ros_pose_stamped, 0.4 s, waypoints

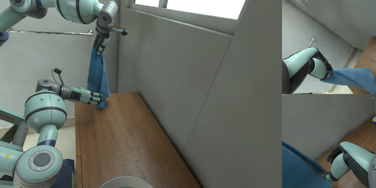R 532 -1 139, 65 59 -48, 67 -74 0, 34, tips 15 22 125, 21 72 125, 4 72 125, -13 72 122. L 565 82 323, -34 11 -93, -28 -96 -1, 0, tips 14 -41 125, 21 -51 126, 3 -49 127, -12 -47 122. Camera 473 -627 548, 37 76 -53, 92 -37 11
right_pose: {position: {x: 0.5319, y: -0.0008, z: 0.1388}, orientation: {x: -0.803, y: -0.312, z: -0.474, w: 0.184}}
right_gripper: {position: 0.0343}
right_thumb: {thumb_x: 0.0153, thumb_y: 0.0223, thumb_z: 0.1245}
right_index: {index_x: 0.0205, index_y: 0.0716, index_z: 0.1250}
right_middle: {middle_x: 0.0043, middle_y: 0.0716, middle_z: 0.1253}
right_ring: {ring_x: -0.0126, ring_y: 0.0722, ring_z: 0.1219}
left_pose: {position: {x: 0.5647, y: 0.0824, z: 0.3229}, orientation: {x: -0.974, y: 0.139, z: 0.179, w: 0.033}}
left_gripper: {position: 0.0000}
left_thumb: {thumb_x: 0.0143, thumb_y: -0.0410, thumb_z: 0.1248}
left_index: {index_x: 0.0211, index_y: -0.0508, index_z: 0.1257}
left_middle: {middle_x: 0.0032, middle_y: -0.0492, middle_z: 0.1268}
left_ring: {ring_x: -0.0124, ring_y: -0.0472, ring_z: 0.1219}

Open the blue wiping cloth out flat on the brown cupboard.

right_pose: {position: {x: 0.5592, y: 0.0091, z: 0.1318}, orientation: {x: -0.802, y: -0.311, z: -0.475, w: 0.184}}
right_gripper: {position: 0.0338}
right_thumb: {thumb_x: 0.0153, thumb_y: 0.0226, thumb_z: 0.1239}
right_index: {index_x: 0.0215, index_y: 0.0716, index_z: 0.1250}
right_middle: {middle_x: 0.0033, middle_y: 0.0716, middle_z: 0.1253}
right_ring: {ring_x: -0.0126, ring_y: 0.0721, ring_z: 0.1219}
left_pose: {position: {x: 0.5650, y: 0.0824, z: 0.3228}, orientation: {x: -0.974, y: 0.138, z: 0.179, w: 0.033}}
left_thumb: {thumb_x: 0.0210, thumb_y: -0.0809, thumb_z: 0.1018}
left_index: {index_x: 0.0190, index_y: -0.0280, index_z: 0.1138}
left_middle: {middle_x: 0.0054, middle_y: -0.0345, middle_z: 0.1186}
left_ring: {ring_x: -0.0124, ring_y: -0.0471, ring_z: 0.1219}
